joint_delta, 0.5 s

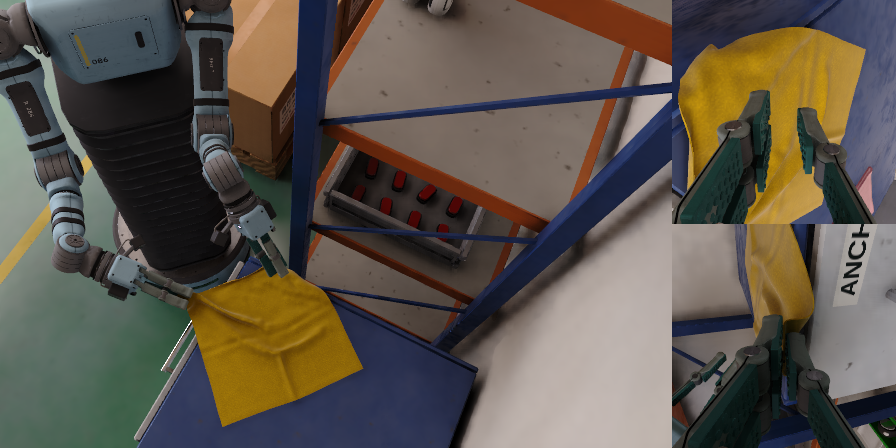R joints 38 -3 74 54 -65 36, 604 -12 1139, 56 77 -29, -18 -23 -96, 2. L joints 50 -14 86 -28 -94 105, 613 189 1183, 66 25 -71, 66 25 71, 19. Torso joints 484. Camera 1025 68 2367, -36 21 -91, 33 94 8

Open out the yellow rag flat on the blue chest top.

R501502497507500490498 L495551339688787386481
